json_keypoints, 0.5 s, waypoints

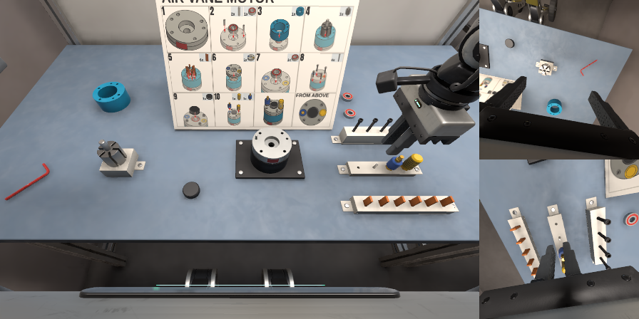R 363 -302 101, 0 0 -100, 100 -1 0, 15. L 324 331 303, 0 0 -100, 0 100 0, 110. Base. Head 0 57. Camera 110 0 440, 54 0 -84, 0 -100 0
{"right": {"points": [363.2, -302.4, 220.6, 345.7, -301.7, 100.5, 381.1, -301.9, 100.6]}, "left": {"points": [323.9, 331.6, 423.2, 323.8, 396.4, 303.1, 324.0, 266.4, 303.3]}, "base": [0.0, 0.0, 0.000], "head": [0.000, 1.000]}

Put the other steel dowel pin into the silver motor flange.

{"right": {"points": [362.6, -313.2, 152.5, 345.1, -312.9, 32.5, 380.5, -313.1, 32.5]}, "left": {"points": [324.0, 331.6, 423.2, 323.9, 396.5, 303.1, 324.2, 266.5, 303.2]}, "base": [-0.2, 0.0, 0.000], "head": [0.000, 0.998]}
